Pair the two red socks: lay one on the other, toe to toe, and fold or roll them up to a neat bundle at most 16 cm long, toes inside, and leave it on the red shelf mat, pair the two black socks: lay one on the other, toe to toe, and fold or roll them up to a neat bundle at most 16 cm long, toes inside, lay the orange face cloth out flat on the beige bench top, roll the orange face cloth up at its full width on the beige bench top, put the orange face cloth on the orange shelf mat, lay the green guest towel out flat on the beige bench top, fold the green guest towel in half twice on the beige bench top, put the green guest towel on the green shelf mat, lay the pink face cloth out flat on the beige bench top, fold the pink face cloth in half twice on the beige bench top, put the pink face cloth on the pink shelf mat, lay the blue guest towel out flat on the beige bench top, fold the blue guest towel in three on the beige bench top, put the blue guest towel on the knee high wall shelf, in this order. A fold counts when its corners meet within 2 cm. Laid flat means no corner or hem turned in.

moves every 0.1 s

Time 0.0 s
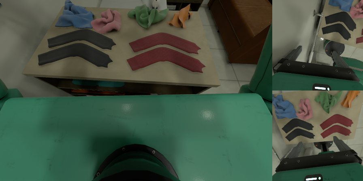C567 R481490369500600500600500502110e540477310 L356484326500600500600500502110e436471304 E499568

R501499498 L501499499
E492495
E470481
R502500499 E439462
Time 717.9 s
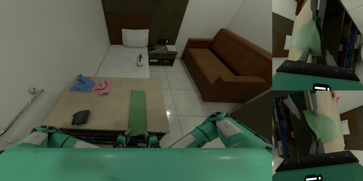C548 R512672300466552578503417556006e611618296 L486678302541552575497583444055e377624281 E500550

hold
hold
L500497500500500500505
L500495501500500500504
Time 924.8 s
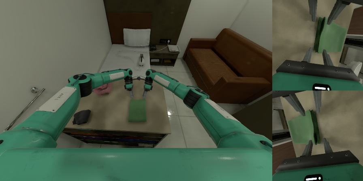C548 R514665371474582449505554584037e579602322 L489665371519582446495446416037e425584332 E500550

R501479500515500499500 L499478502515500499500
R500477501515500499517 L500478502516500499517
R500478502515500499500 L500479503516500499500
R500480502514500500500 L500480504514500499500
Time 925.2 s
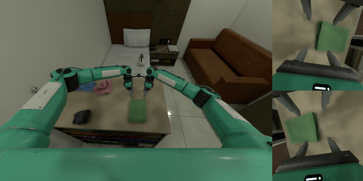C548 R514655373476593472506530595070e591599321 L489654374520593469494469405070e412574333 E500550

R500488500509500500500 L500487502508500499500e491487500
hold
R500499499
L500499499500500500500
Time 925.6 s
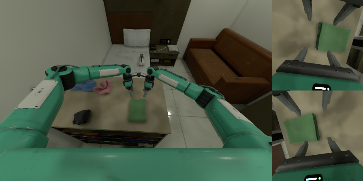C548 R514653373476594477506525597070e594598320 L489653374521594473494474404070e409571332 E500550

hold
R501499498 L500499498501501500500
R508498495502500500500 L502499495503507500500
R516498493504500500500 L504499491505512500503
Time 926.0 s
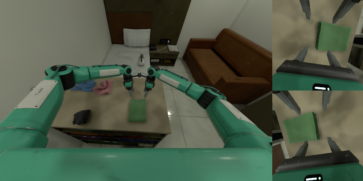C548 R517653372476595478506524597070e596598319 L489653373519595475487477404071e409570332 E500550

R520497491505500500500 L506499489505515500500
R520496491505500501500 L506499488506515500495
R520496492505500501500 L506499489506515500500
R519497492505500500500 L505499489506515501500
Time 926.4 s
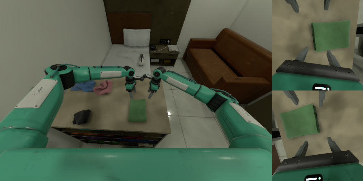C548 R525652369475596486506516599070e606598314 L492653369513597479466485407068e409569333 E500550

R519497492505500500500 L506499489506515501500e506495502
R520496492505500500500 L506499489506515500500e505494502
R520496492505500500500 L506499489505515500500
R519497491505500501500 L505500489505515500500
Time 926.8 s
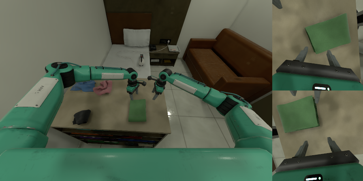C548 R534651365475597493506508599070e616597307 L494653364509598485446492416068e410567334 E500550

R519497492505500501500 L506499489506515500503
R519497492505500500500 L506499489506515500500
R519496492505500500500 L506499489506515500496
R518497490505500500500e519493486 L505500490506515500500
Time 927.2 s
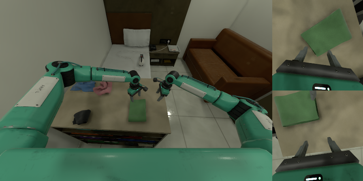C548 R542650362474597501506501600070e625595300 L497653360506600492428499430067e411566334 E500550

R513498485505500501500 L503501490504516500500e506497502
R508499479505500501500 L502503490502517501500
R506499476505500501500 L501503491502517501500
R506499475506500502500 L500504491502517501500
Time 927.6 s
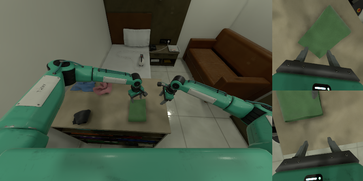C548 R546649354473596509506493600070e633593292 L498654356503600495413500451067e413565335 E500550

R505499475506499502500 L500504491502517500500
R505499475506499502500 L501504490502517500500
R505499476506500501500 L501504491502517501500
R506499476505500501500 L501504491502517501500e505499501
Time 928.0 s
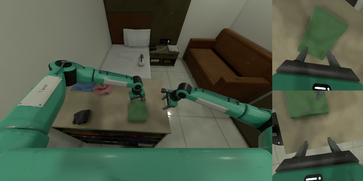C548 R549649344471594518506483598070e640591282 L499656353501600497403501475067e414565335 E500550

R506499476505500502500 L501504491502517500500e505498501
R505499476506500502500 L501504491502517500500
R505500476506500501500 L501504491502517501500
R505500475506499501500 L500505491501516501500
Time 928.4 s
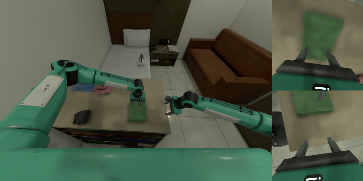C548 R551650335469592524506476597070e646588272 L500659350500600500400500497067e416565335 E500550

R502501473508499502500 L500509494501510500500
R499502471510499502500 L499515497
R498502471512499501500 L499517499
R498502473511499501500 L499516499500500500500
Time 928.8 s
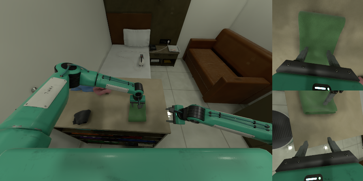C548 R552651322466586539505461592070e651585261 L500666349500600500400500506067e417569335 E500550

R498501482507500501500 L499513499
L499509500
L499507500
L499507499
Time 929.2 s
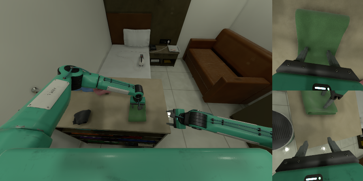C548 R552651319465584542506457590070e652584257 L500670349500600500400500507067e418572335 E500550

L499507499
L499506499
L499504499
L499503499500500500497
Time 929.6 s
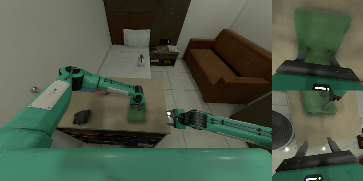C548 R552651319465584542506457590070e652584257 L500671349500600500400500507067e418573335 E500550

L499503499500500500509
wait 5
R498498499
hold
hold
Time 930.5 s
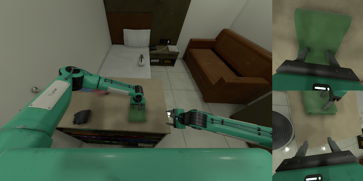C548 R551651319465584542506457590070e652584257 L500671349500600500400500507065e419573335 E500550

hold
L499503498500493500500e502501501
L499502497500485500500e501501500
L499502496500482500500e499503499
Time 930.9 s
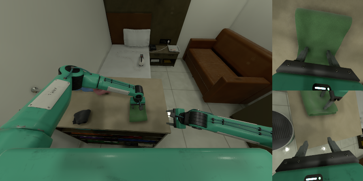C548 R551650319465584542506457590070e652584257 L500670349500600500400500496066e419572335 E500550

L499503496500482499500e499505499
R499500499 L499503496500482500500
L499502496500482500500
L499503495500482500500
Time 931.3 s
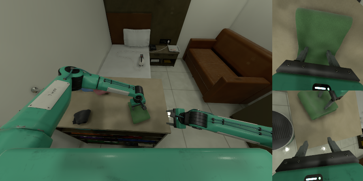C548 R551650319465584542506457590070e652584257 L500670347500600501405500468066e418573335 E500550

L498503495500482500500
L498502496500482500500
L499502496500482500500
L499503496500482500500
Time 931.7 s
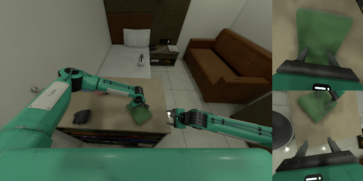C548 R552650319465584542506457590070e652584257 L500670346500600501415500447066e417575334 E500550

L499503496500481500500
L499502496499481500500e500503499
L499502495499482500500
L499502495500482500500
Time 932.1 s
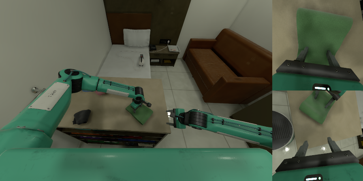C548 R552651319465584542506457590070e652584257 L500671345500600500434500425066e417576334 E500550

L499502495500482500500
L499502496500482500500
L499503496500482500500
L499503495500482500500
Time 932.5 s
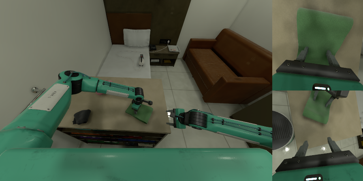C548 R552650319465584542506457590070e652584257 L500671344500600500456500410066e416578333 E500550

L498502495500482500500
L498502495500482500500e499504499
L499503496500482500500e500504499
L499503496500482500500e500505499
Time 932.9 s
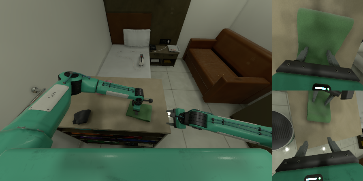C548 R552650319465584542506457590070e652584257 L500671343500600500480500402066e415579333 E500550

L499502495500481500500
L499502495500481500500
L499503495499482500500
L498503495499482500500
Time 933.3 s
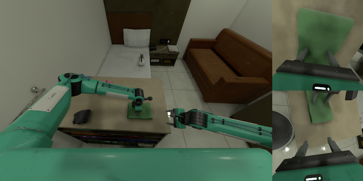C548 R552650319465584542506457590070e652584257 L500670341499600500507500400066e414581332 E500550

L498502496500482500500
L499502496500482500500
L500503495500482500500
L499503495500482500500
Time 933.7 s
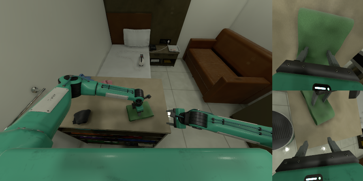C548 R552650319465584542506457590070e652584257 L500670340500600500532500405066e413584331 E500550

L499502495500482500500e499504498
L499502495500482500500e500504498
L499503496500482500500e500506498
L499503496500482500500e499507498
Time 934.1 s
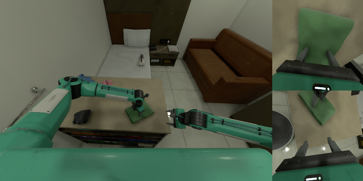C548 R552650319465584542506457590070e652584257 L500671339500600500555500417065e413585331 E500550

L499502495500482500500
L499502495500481500500
L499503495500481500500
L499502496500482500500
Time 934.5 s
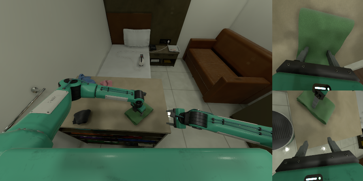C548 R552650319465584542506457590070e652584257 L501670338500600500575500434065e412588330 E500550

L499502496500482500500
L499503496500482500500
L499503496500482500500
L499503496500482500500e500505498
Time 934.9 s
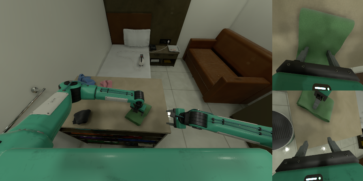C548 R552650319465584542506457590070e652584257 L501670337500600500590500456065e411591328 E500550

L499503496500482500500
L499502496500482500500
L499502495499482500500
L499503495500482500500
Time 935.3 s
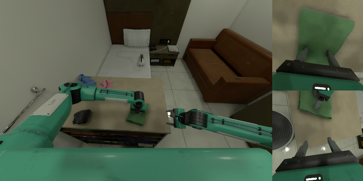C548 R552650319465584542506457590070e652584257 L501670335500600500597500477065e411593327 E500550

L499503496500483500500
L498503497500489500500
L498503498500495500500
hold
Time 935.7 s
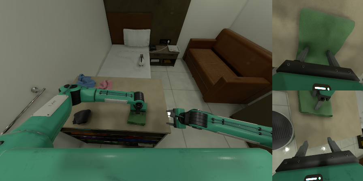C548 R552650319465584542506457590070e652584257 L501670335500600500600500493065e410595326 E500550

hold
L499502494500498500500
L498502489500496500500
L498503486499495500500
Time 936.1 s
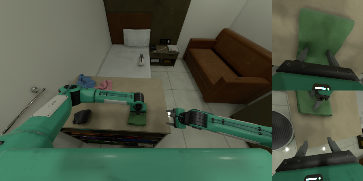C548 R552650319465584542506457590070e652584257 L501670333500600500600500496066e410595326 E500550

L498503486499495500500e500502499
L499502485
L499502484
L498503482
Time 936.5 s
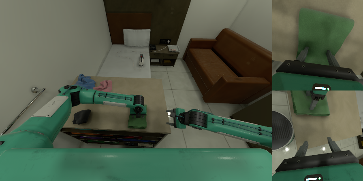C548 R552650319465584542506457590070e652584257 L500670327500600500600500500066e409596326 E500550

L498502483
L498502483
L498503483
L498503483
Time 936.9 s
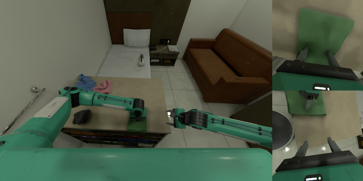C548 R552650319465584542506457590070e652584257 L500670321500600500600500500066e409597325 E500550

L497502484
L497502489
L498503494
hold
hold
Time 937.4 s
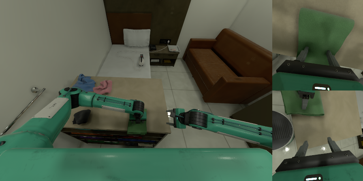C548 R552650319465584542506457590070e652584257 L500670318500600500600500500066e409598324 E500550

L499502496500501500500
L498503495500503500500
L498503495499504500500
L498502495499504501500
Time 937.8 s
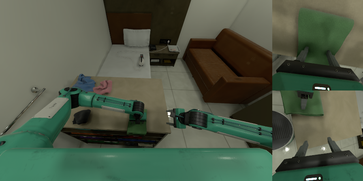C548 R552650319465584542506457590070e652584257 L500670317501600500600499497065e408598324 E500550

hold
hold
hold
R494503495 L498489497
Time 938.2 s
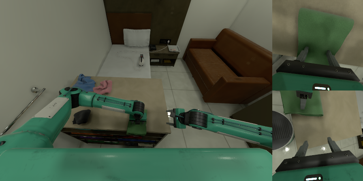C548 R552650319465584542506457590070e652584257 L500670317500600500600500495066e409598324 E500550

R489507490 L498476497e497487505
R487509488 L497471498e497484506
R487508489500500500505 L497473498500502500503e497485506
R488506490501500500500 L495480497502508501500
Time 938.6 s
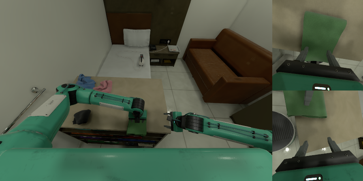C548 R547654315465584542506457590075e650590258 L499660316500600500600500494067e408593327 E500550

R489504491502500500500 L494486496504514502504
R490503492503500500500 L492490494504516502500
R490503493503500499500 L490493493504517502500
R489503493503500499500 L489495494505517502500
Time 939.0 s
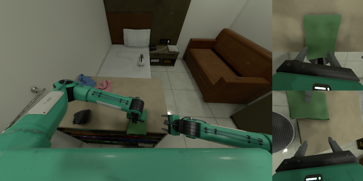C548 R543656312465582545506454589075e648595258 L496656314498600505597503475071e407587328 E500550

R489503493503500500504 L489495494505517502505
R490503493503500500500 L490495494504517502500
R491503493502500500500 L490495494504517502500e498486504
R490502493502500500500 L490495493505517502500
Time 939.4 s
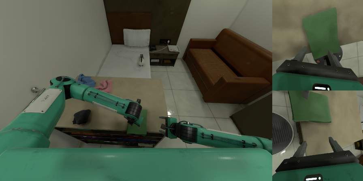C548 R539657309466581548505450587079e646600257 L492653312497599514585509448076e406582330 E500550

R490502493503500500500 L489494494505517503504
R490503493503500499500e494509500 L490495494504517503500
R490503493503500499500e493509501 L491496494505517502500
R490502494503500500504e493511500 L493498494506516501500
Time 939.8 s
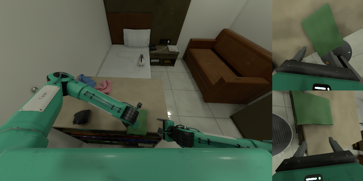C548 R535659307466579551505447585079e643605257 L488652310498598520571516431080e405578331 E500550

R490501494503500500500 L495500494507514500500
R491501494503500500500 L497501494508514499500
R491501494503500500500 L498502493508515499505
R490501494503500500500 L498503493508514499500
